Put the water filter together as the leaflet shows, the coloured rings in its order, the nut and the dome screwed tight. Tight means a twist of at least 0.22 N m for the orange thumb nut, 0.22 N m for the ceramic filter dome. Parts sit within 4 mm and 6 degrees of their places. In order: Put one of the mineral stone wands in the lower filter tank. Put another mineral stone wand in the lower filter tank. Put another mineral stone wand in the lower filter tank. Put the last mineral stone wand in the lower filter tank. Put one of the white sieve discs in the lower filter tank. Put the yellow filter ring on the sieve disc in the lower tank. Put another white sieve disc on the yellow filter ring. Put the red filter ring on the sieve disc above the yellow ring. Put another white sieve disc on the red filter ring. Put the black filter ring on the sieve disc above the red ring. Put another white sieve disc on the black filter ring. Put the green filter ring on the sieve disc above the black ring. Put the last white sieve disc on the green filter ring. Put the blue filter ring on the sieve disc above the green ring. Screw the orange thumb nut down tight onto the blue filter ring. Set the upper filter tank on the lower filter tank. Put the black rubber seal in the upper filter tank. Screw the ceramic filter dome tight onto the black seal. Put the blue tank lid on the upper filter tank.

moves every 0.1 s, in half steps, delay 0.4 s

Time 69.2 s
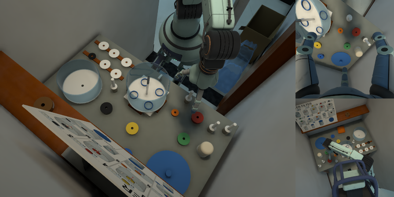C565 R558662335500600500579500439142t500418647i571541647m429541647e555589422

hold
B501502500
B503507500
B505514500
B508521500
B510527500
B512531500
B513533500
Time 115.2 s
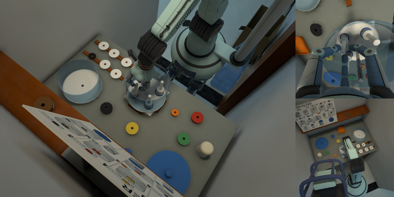C565 R506689356483598498598517513024t500480647i518510647m482510646e570583411

R473484540498522496500
R457502558496528495500t500495500i505503500m495503500
R450514568496532495500t500494500i505503500m494503500
R451522571496536495500i505503500
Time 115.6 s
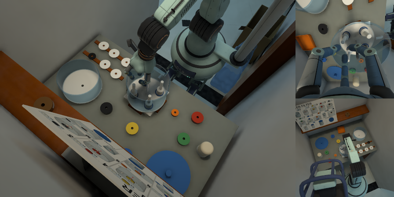C565 R505675358483599497598517511025t500479647i518510647m482510646e575582415

R455526568498536496500t500493500i507504500m493504500
R455528568498536496500
R458528563498536496500t500492500i507504500m493504500
R462530561499536494500t500495500
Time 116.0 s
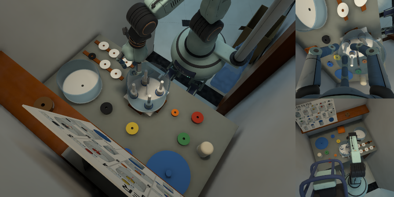C565 R496676370486599497599513489037t500473647i523513647m477513646e573583414

R462530557499536494500t500493500i506504500m494503500
R462530557498536496500t500495500i505503500m495503500
R463530555498536496500t500495500i505503500m495503500
R464530558500536496500
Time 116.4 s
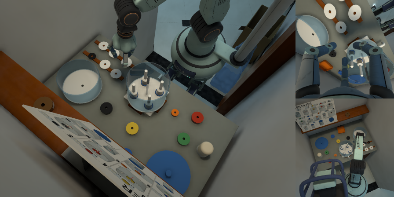C565 R487682385490599498592509462053t500465647i530517647m470517646e567584411

R461532558500536496500
R461532558500536496500
R461536563500536496500
R457538565500536496500
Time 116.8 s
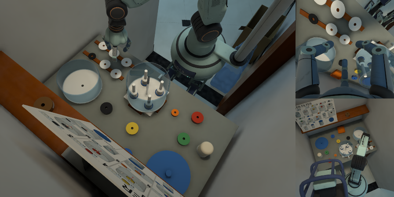C565 R479689397494600498579504438066t500459647i536521647m464521646e558586410

R454544570500536496500
R452550573501532498500
R458552568501524498500
R467550557501514498500
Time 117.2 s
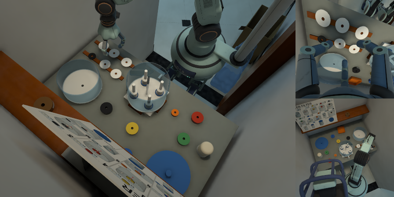C565 R470696410497600499559501420069t500458647i537521647m463521646e545591412

R478544538502506501500
R487534520
R495518508
hold
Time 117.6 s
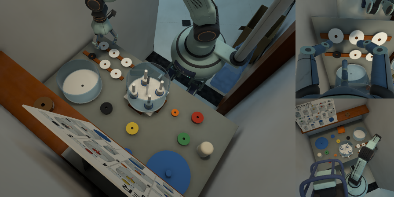C565 R461707425500600499541499409069t500458647i537521647m463521646e531598417

hold
hold
hold
R501520503
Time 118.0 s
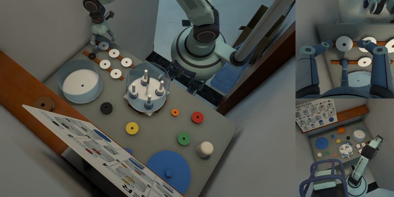C565 R458713430500600500540500408069t500458647i537521647m463521646e528600418

R501536506
R500538504
R500530500t500501500i499499500m501500500
R498518499t500504499i494497499m505497499
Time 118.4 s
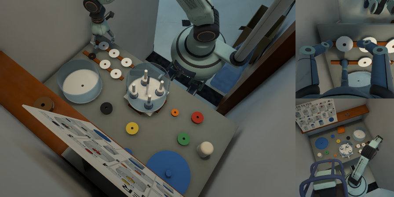C565 R458713430499600500540500408069t500458647i537521647m463521646e527600418

R500510500t500501500i499500500m500500501
Ri500499500m500500501
R500500500i502501501
Rt500506500i495497500m505497500
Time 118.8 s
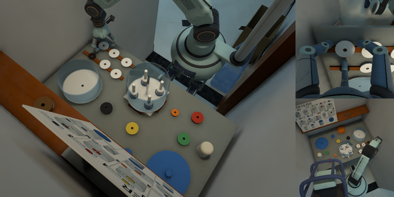C565 R458721430500600500540500408068t500458647i536521647m464521646e524603418

Rt500501500i498499500m502498500
Rt500507499i491495498m509495498
Rt500505500i495497500m505497500
hold
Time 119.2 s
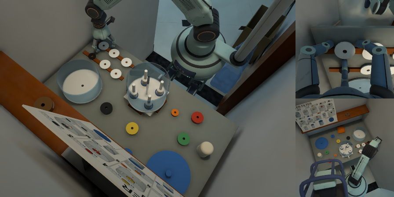C565 R458721430500600500540500408064t500460647i535520647m465520647e524603418

Rt500501501i501501501m499501501
Rt500504499i493496498m507496498
Rt500510496i485492494m515492494
Rt500515494i480488491m520488491
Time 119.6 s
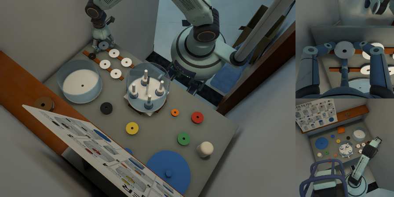C565 R458721430500600500540500408051t500466647i529517647m471517647e524603418

Rt500514495i481489492m518490492
Rm518491493
hold
hold
R502480497500502500500
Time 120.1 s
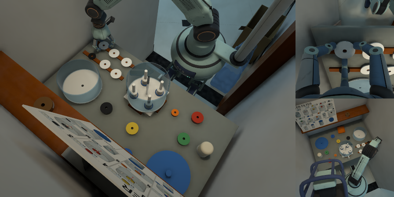C565 R458721430500600500540500408047t500468646i527516646m473515646e524603418

R508458491500504500500
R523440472500508500500
R536434454500510500500
R547436440498512499500
R553442434499516497500m518493494
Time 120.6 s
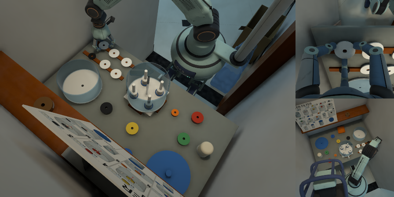C565 R458719430499600500539500408047t500468646i527516646m473515645e527601418

R557444432501516498500
R558444430500518500500
R559446428498518499500
R557448427499518497500
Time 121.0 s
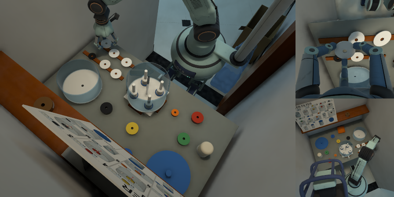C565 R467705419499600500531500405047t500468646i527516646m473515645e541593413

R555450428499520497500
R556450429498520499500
R556450429498518499500
R558450426498518499500
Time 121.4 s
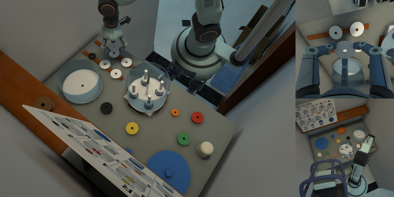C565 R479693404499600500518501402047t500468646i528516646m473516646e557587410

R557454425499516497500
R559458424499514497500
R561460422497514498500
R559462424497512498500
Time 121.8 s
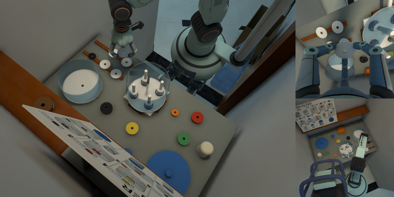C565 R492682389499600501504501400047t500468646i528516646m473516646e569583412

R557468425498510499500
R554480430499508497500
R541496446
R529510461
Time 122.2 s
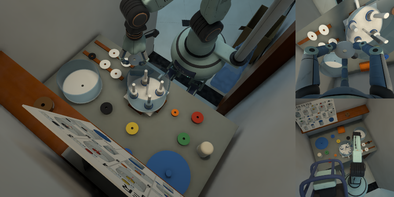C565 R504673372499600500493500400047t500468646i528516646m473516646e576582415

R517522477498500499500
R505528492
R501520498
hold
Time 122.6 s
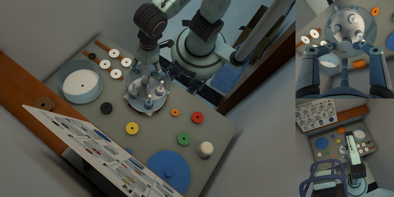C565 R515670359500600501488501401047t500468646i528516646m473516646e575582416

hold
R500500500
hold
hold
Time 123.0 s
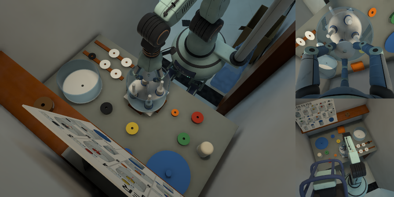C565 R516674357500600500488500401047t500468646i528516646m473516646e574582415

R500502500
R501506503
R501508503
R500510500m518494493
R500508500
R500506500
hold
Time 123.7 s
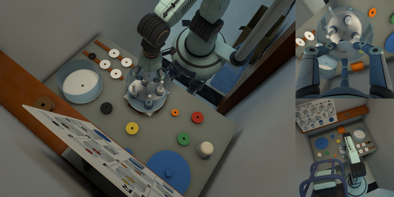C565 R516675358500600500488500401047t500468646i528516646m473516646e574582415

R500502500
R500502500
R500504500
hold
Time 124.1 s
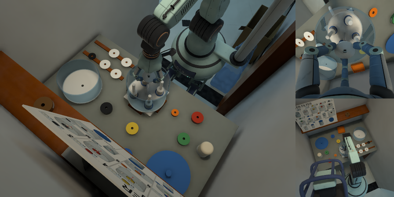C565 R516677358500600500488500401047t500468646i528516646m474516646e574582415

R500502500
R500504500
R500504500
R500504500
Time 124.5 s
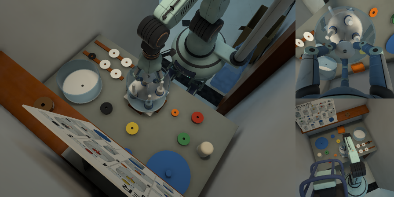C565 R516677358500600500488500401047t500468646i528516646m474516646e574582414

hold
hold
Rt501512496i480490491m517493494
hold
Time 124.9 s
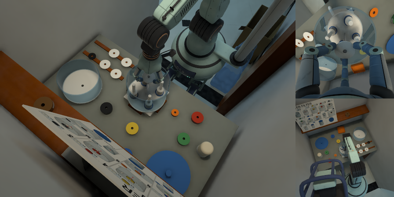C565 R516678358500600500488500401047t500468646i528516646m474516646e574583414

R500506500
R500522500
R501532498
R501534498
R502536501
R499534502
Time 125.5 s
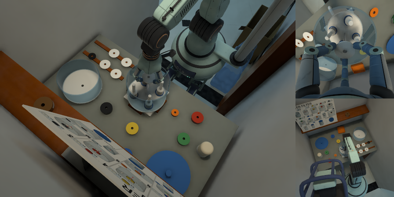C565 R516679358500600500488500401047t500468646i528516646m473516646e573583414

R500534500
R500534500
R502534501
R502530501
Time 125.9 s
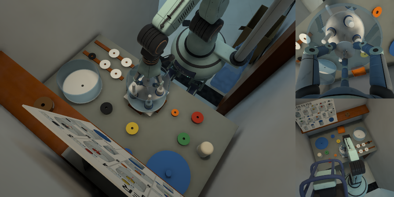C565 R517687358500600500488500401047t500468646i528516646m473516646e571583411

R500522500t500506499i489495497m509496498
R500510500t500499500i499500500m501500500
Rt500498500i502501500m498501500
Rt500496500i503502500m497502500
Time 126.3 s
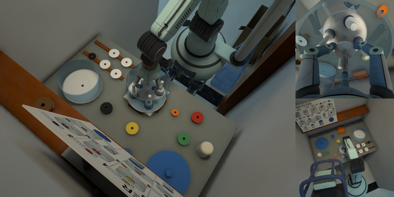C565 R517694358500600500488500401047t500468646i528516646m473516646e568584409

Rt500496500i503502500m497502500
hold
Rt500498500i503501500m497502500
Rt500498500i502501500m497502500
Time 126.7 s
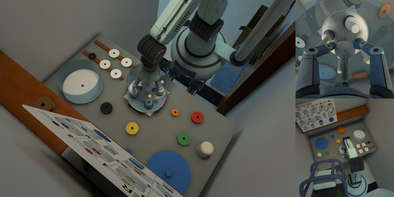C565 R517696358500600500488500401052t500466646i530517646m471517646e568584408

Ri502501500
R502498501m498501500
hold
hold
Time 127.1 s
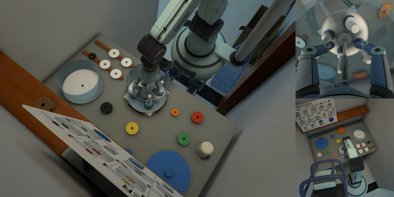C565 R517696358500600500488500401059t500462646i533518646m468519646e568584408

hold
R500480500
R498456499
R500434500
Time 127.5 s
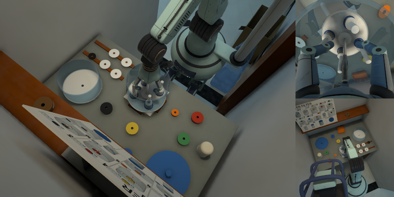C565 R517696358500600500488500401062t500461646i534519646m466520646e568584408

R501420498
R499422497
R496436491500502500500t500499500i501501500m499500500
R489454472500508500500
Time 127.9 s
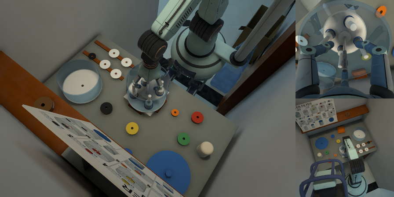C565 R517688358500600500488500401062t500461646i534519646m466520646e571583412

R482470449501514498500t500497500i502502500m498501500
R475488427501518498500
R468502412500520500500t500497500i502501500m497501500
R467518406499522502500t500498501
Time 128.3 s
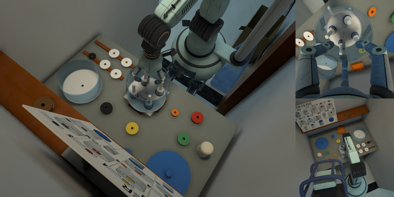C565 R516673355499600499485499401063t500460646i535520646m466520646e573583414

R467530406499526502500t500498501i502501501m498501501
R469540410498526499500
R471550418498526499500i501501500m499501500
R475566435497526501500
